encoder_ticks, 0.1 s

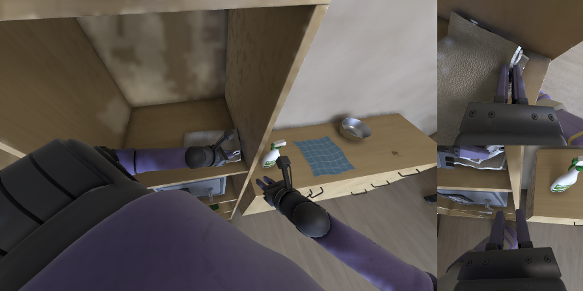R joints 46 39 -91 116 14 -39 -136, 296 26 1301, 43 61 -66, 82 -58 0, 17. L joints -1 53 -39 108 5 -26 -145, 341 176 1265, 73 -29 -61, -45 -88 -12, 5. Torso joints 835. Head 35 55. Camera 74 43 1748, 47 33 -82, 57 -82 0
2569,2495,1008,3368,2202,1604,502,17,2042,2654,1600,3281,2105,1752,396,5,835,2445,2674

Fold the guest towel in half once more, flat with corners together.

2570,2495,1008,3367,2204,1604,502,17,2037,2639,1599,3260,2091,1767,396,6,835,2446,2674
